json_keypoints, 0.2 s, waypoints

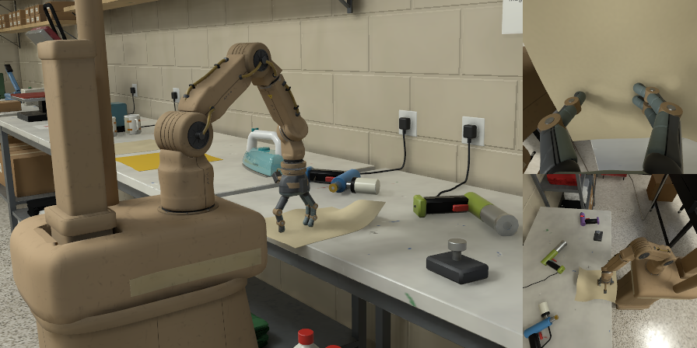R 376 87 15, 1 0 -100, 100 0 1, 62, tips 0 -39 122, 10 36 123, -10 37 123. Camera -464 -1129 445, 51 83 -20, 85 -53 -4
{"arm": {"points": [374.6, 86.0, 134.8, 335.1, 86.4, 14.3, 416.9, 86.7, 15.3], "thumb": [0.0, -39.4, 122.4], "index": [9.7, 36.5, 123.0], "middle": [-9.7, 36.9, 123.0]}}

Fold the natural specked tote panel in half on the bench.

{"arm": {"points": [380.1, 87.5, 154.7, 320.0, 87.9, 33.3, 445.8, 88.2, 36.3], "thumb": [0.0, -69.5, 119.2], "index": [9.7, 64.8, 121.2], "middle": [-9.7, 64.7, 121.2]}}
